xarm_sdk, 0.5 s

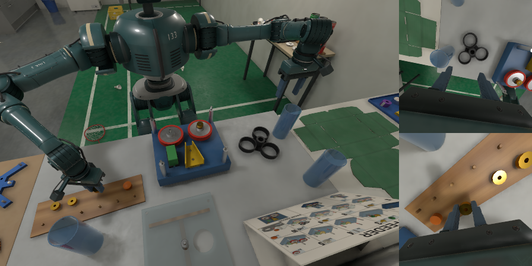R 441 -342 52, 1 0 -100, -40 -92 0, 27. L 417 412 292, 0 0 -100, -7 -100 0, 60. Base. Camera 826 -76 693, -62 22 -76, 32 95 1
right.set_servo_cartesian([441.4, -342.2, 51.7, -179.9, -0.3, -23.3])
right.set_gripper_position(210)
left.set_servo_cartesian([416.7, 411.8, 292.2, 179.9, 0.0, -4.1])
left.set_gripper_position(461)
base.move(0.0, 0.0, 0.0)

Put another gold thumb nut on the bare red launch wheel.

right.set_servo_cartesian([432.2, -316.8, 147.0, -179.7, 0.0, -4.8])
right.set_gripper_position(163)
left.set_servo_cartesian([416.7, 411.6, 292.1, 179.9, 0.0, -4.1])
